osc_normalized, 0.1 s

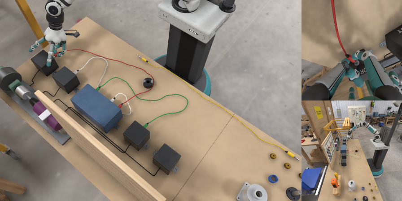R 679 -361 48, 37 0 -93, 93 -1 37, 158, tips 0 28 99, 12 -5 145, 69 96 129, -69 95 130, -12 -5 145. Base. Camera 1000 504 1008, -38 -29 -88, -63 78 1

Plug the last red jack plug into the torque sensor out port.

[0.003, 0.000, -0.002, 0.000, 0.000, 0.000, -1.00, 0.000, 0.000, 0.000, 0.000, 0.000, 0.000, 0.000, 0.000, 0.000, 0.000, 0.000, 0.000, 0.000, 0.000, 0.000, 0.000, 0.000, 0.000]
